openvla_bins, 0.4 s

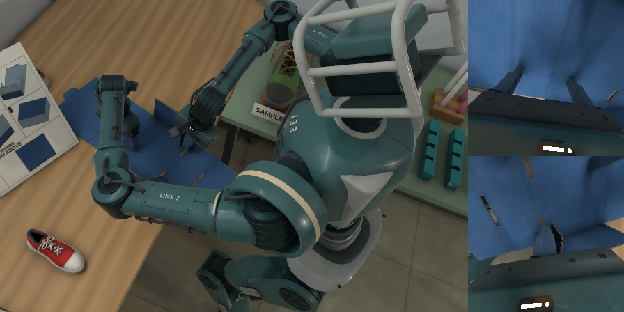R -130 -34 1209, -35 46 82, -76 -64 3, 0. L -317 -52 1216, -13 54 83, 81 54 -22, 88. Base. Camera 1838, 13 -54 -83

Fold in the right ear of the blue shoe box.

122 123 131 136 133 128 0 128 128 128 128 128 128 203 128 128 128
